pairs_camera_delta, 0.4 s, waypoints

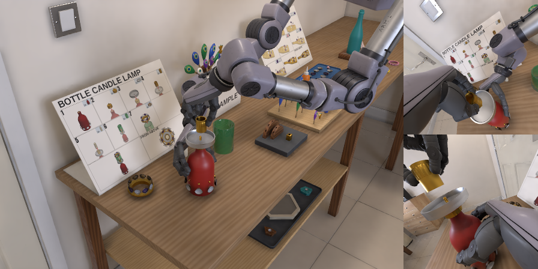R -5 86 1075, 50 80 -33, -82 31 -48, 76, tips 15 2 125, 25 94 126, 5 92 125, -15 90 122, -37 90 109. L -1 -37 994, 1 84 54, 93 19 -33, 21, tips 15 -28 124, 22 -64 125, 5 -65 125, -12 -43 55, -28 -40 51. Base. Camera 742, -1 -84 -54

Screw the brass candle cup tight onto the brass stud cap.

R: position x=+1 y=-1 z=+1 rotation rx=+0.0 ry=+0.0 rz=-0.1 grip=-18 thumb thumb_x=+2 thumb_y=+32 thumb_z=-2 index index_x=-1 index_y=-19 index_z=-1 middle middle_x=+0 middle_y=-10 middle_z=-1 ring ring_x=+0 ring_y=-4 ring_z=+0 little little_x=+0 little_y=-1 little_z=+1 | L: position x=-2 y=+4 z=+0 rotation rx=+0.0 ry=-0.3 rz=+0.5 grip=-15 thumb thumb_x=+2 thumb_y=-16 thumb_z=-5 index index_x=-1 index_y=+8 index_z=-2 middle middle_x=+0 middle_y=+8 middle_z=-3 ring ring_x=+0 ring_y=+0 ring_z=+0 little little_x=+0 little_y=+0 little_z=+0 | base forward=+0 left=+0 turn_left=+0.0
